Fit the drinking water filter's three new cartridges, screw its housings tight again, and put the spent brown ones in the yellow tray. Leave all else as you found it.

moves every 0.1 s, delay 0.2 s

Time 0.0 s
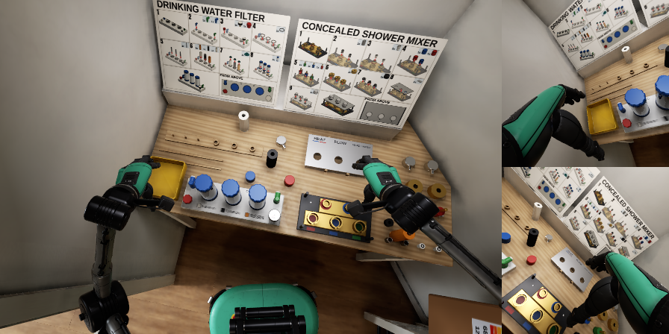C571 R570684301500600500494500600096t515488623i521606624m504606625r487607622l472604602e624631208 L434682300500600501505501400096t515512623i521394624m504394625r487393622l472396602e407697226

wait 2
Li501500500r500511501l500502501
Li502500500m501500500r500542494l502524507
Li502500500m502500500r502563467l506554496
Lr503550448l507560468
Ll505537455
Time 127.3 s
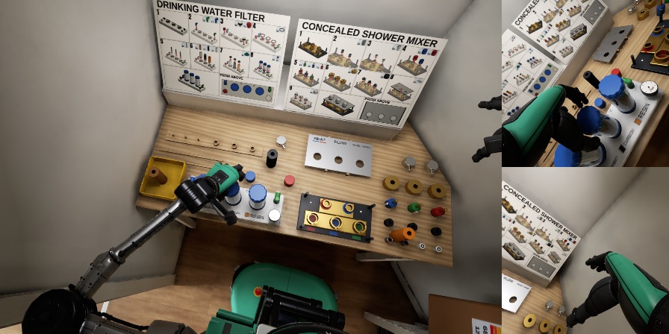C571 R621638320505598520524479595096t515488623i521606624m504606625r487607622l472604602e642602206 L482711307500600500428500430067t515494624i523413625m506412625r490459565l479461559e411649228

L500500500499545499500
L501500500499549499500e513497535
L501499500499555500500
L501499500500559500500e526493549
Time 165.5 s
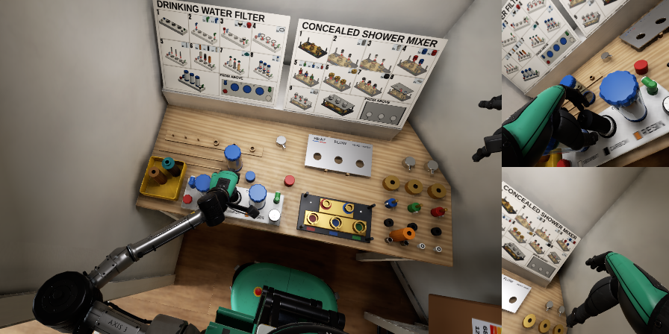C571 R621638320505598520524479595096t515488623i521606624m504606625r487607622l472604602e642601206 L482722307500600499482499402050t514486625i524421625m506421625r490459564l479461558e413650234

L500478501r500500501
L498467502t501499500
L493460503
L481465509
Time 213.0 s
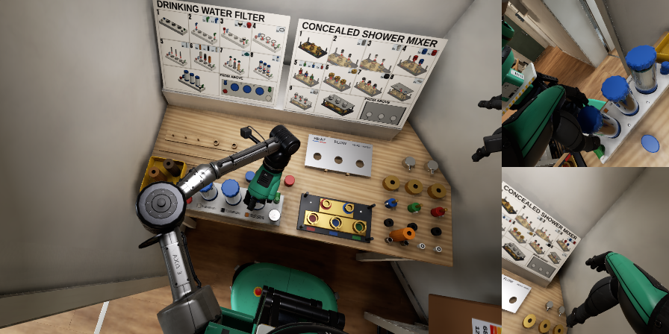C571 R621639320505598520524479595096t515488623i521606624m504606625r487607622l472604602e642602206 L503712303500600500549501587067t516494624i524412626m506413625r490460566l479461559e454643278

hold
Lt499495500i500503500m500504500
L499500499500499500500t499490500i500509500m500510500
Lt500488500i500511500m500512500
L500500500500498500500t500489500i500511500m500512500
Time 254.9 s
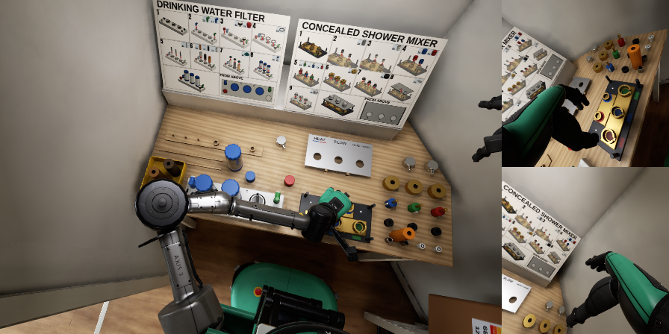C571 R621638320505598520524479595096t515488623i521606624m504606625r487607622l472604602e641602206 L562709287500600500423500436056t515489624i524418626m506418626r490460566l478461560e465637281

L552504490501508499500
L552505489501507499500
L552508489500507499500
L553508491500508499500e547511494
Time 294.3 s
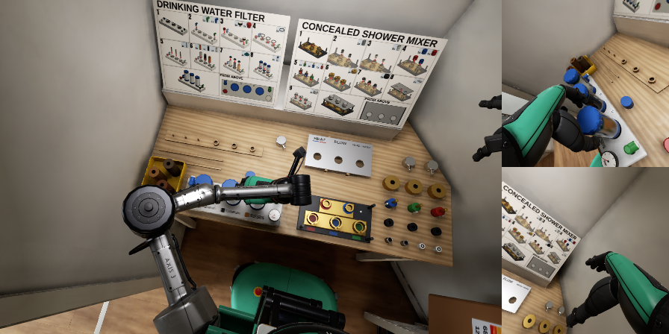C571 R621639320505598520524479595096t515488623i521606624m504606625r487607622l472604602e642601206 L503710303500600501598500478066t515494624i524412626m506412626r490459566l479461560e450640276

Li500499500m500501500e500497500
Lt500494500i500504500m500506500
L500499499500502500500t500489500i500510500m500512500e502492500
L500499500500505500500t500489500m500512500e501488499
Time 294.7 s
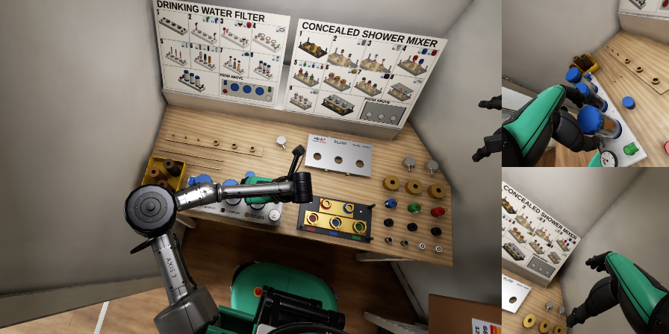C571 R621639320505598520524479595096t515488623i521606624m504606625r487607622l472604602e642602206 L503710303500600500598501479066t515494624i524412626m506413626r490459566l479461560e450640276

L500499500500509500500t500489500i500511500e499492498
L500499500500519500500t501494499i500502499m500504498r500500499
L500500500500530500500t502477495i499510498m500512496r500500497l500500498
L500500500500543500500t503461488i498518496m500519493
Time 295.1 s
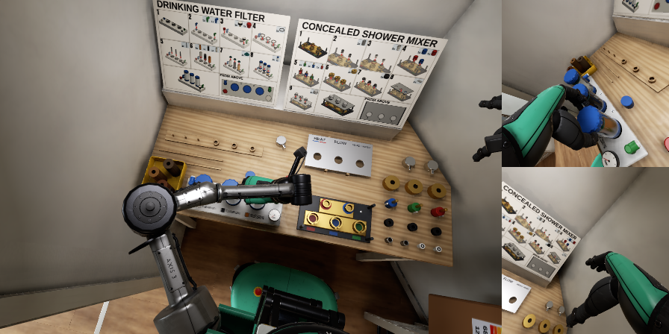C571 R621638320505598520524479595096t515488623i521606624m504606625r487607622l472604602e642602206 L503710303499600500593501463050t515487625i524421626m506422626r490459566l479461560e449636275

L500500501500554500500t503457486i498520496m500521493r500500497l501500497
L499499501500559499500t503456485i498523495m500523493r500500497
L499499501500559499500r500500497l501499497
L500499501501557499500r500500497
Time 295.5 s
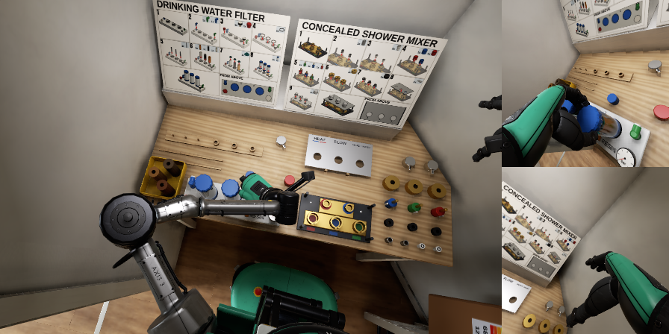C571 R621638320505598520524479595096t515488623i521606624m504606625r487607622l472604602e642602206 L503710303499600500553500415047t515485624i524422625m505422625r490459563l479461557e434637264

L500500501501555499500r500500497l500500498
L500500501501551499500t503457485i497521495l500500498
L500500501500546499500t503458486i497520495m500521493r500499497l500500498
L500500501500543499500t503460487i497519496l500499498
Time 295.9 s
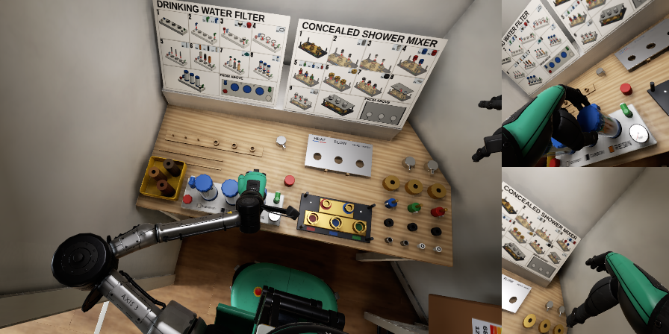C571 R620638320505598520524479595096t515488623i521606624m504606625r487607622l472604602e642602206 L502710303500600500473500404047t515485624i525423625m506423625r490460559l479461554e418644246

L500500501500541499500m500520494
L500500501500540499500t503461488r499499499l500499499
L500500501499540499500l500499499
L500500501499542499500t502461488r499499499
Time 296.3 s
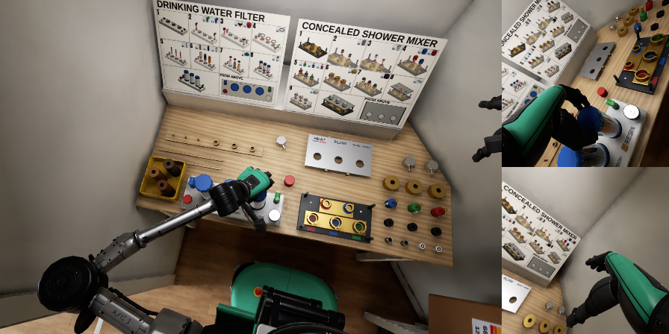C571 R621638320505598520524479595096t515488623i521606624m504606625r487607622l472604602e642602206 L503710303500600501416500445047t516485624i524423625m505423625r490458557l479460552e416646242

L500500501499545499500
L500500501499549500500
L500500501499554500500
L501500501499558500500e535494541
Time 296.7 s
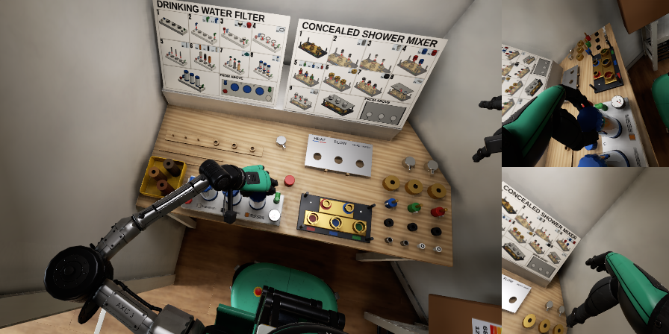C571 R621638320505598520524479595096t515488623i521606624m504606625r487607622l472604602e642602206 L503711303500600500400500499047t516485624i524422625m505423625r490458556l478459551e421644251

L501500501499560500500
L501500501499560500500t500461488r500499500l500499500e543496538
L500500501499560501500
L500500500499560501500e543497528
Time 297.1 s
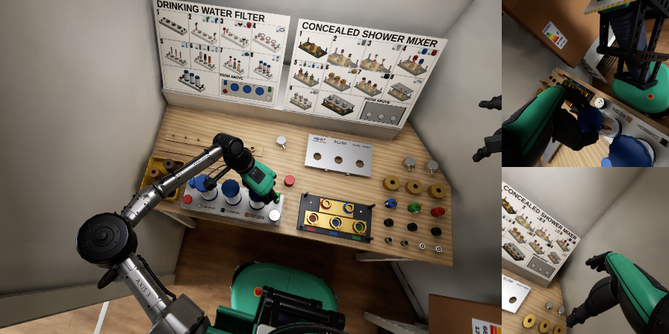C571 R621638320505598520524479595096t515488623i521606624m504606625r487607622l472604602e642602206 L503711303501600501434500575047t516485624i524422625m505423625r490458556l478459551e436642267

L501500500499560501500
L501500500499554501500e533494516
L501499500500542501500
L501499500500527501500
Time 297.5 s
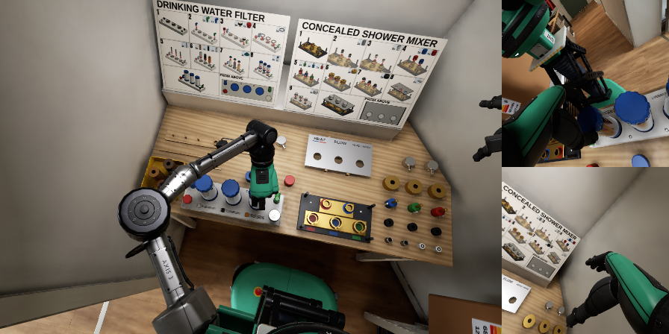C571 R621638320505598520524479595096t515488623i521606624m504606625r487607622l472604602e641602206 L503711303501600500516500599047t515485624i524422625m505423625r490457556l478458551e451640276

L501499500500513501500
hold
hold
hold
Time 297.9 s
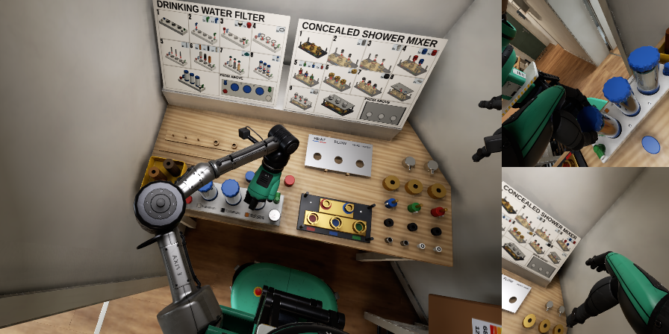C571 R621638320505598520524479595096t515488623i521606624m504606625r487607622l472604602e641602206 L503711303500600500548500588047t515485624i524422625m505423625r490457556l478458551e454640277

L501499500500499501500t500478495i499511498m501511497
L500499500500498500500t500498500i500501500m500501500
L500500500500495500500t500501500i500499500m500499500
L500500500500491500500t500501500i500499500m500499500
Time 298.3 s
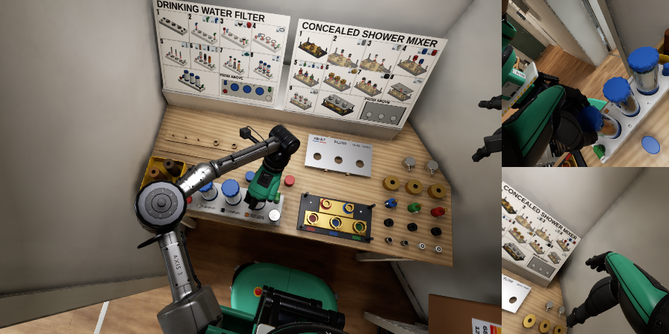C571 R621638320505598520524479595096t515488623i521606624m504606625r487607622l472604602e642602206 L503711303499600500547501588049t514486624i524421625m505422625r490457556l478458551e454640277

L500500500500481500500t501501500i499498500m500499500
L500500500500470500500t501502500i499498500m500498500e488502495
L500500500500457500500t501508500i499493500m500493500r500501502l500501501
L500500500500446500500t501508500i500491500m500490500r500500504l501502505e471501485
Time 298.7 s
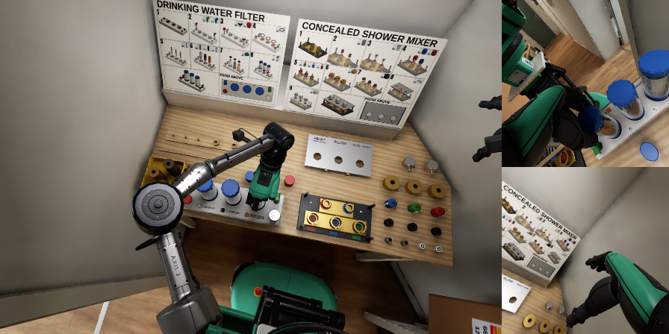C571 R621638320505598520524479595096t515488623i521606624m504606625r487607622l472604602e642602206 L503711303499600500513501599055t515489624i524418625m505419626r490457556l478458551e451641276

L500500500500441499500t500505500i500494500m501494500r500501504l500501503
L500499500501440499500t500501500i500499500m501499500r501503504l501501505
L499499499500440499500t500499500r500503504l500500503e457503467
L499499499500440499500l500500502
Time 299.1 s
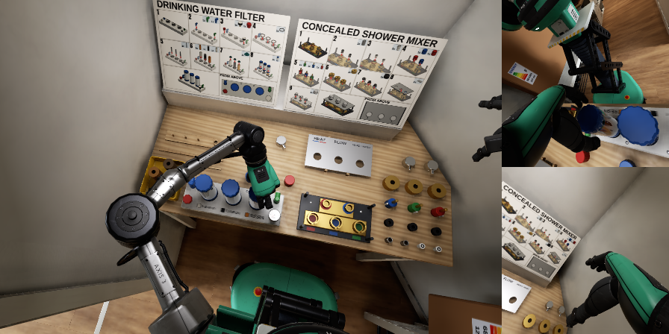C571 R621639320505598520524479595096t515488623i521606624m504606625r487607622l472604602e642601206 L503711304499600500441500581069t515495624i524411625m506411626r490459561l478460555e437642268

L500500499500440499500i500501500r500500502l500500502
L500499500501441499500r500500502e467504459
L500499499501448499500
L501499499501455499500r500499501l501501501
